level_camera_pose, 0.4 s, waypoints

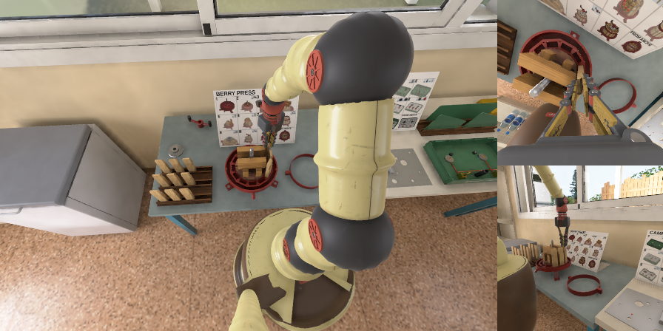R 85 733 506, 0 100 0, 83 0 56, 10. Base. Camera 1707, 0 88 47, 100 0 0
R521683376500600500583500556010 B500500500

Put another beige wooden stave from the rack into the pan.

R521683376500600500583500556025
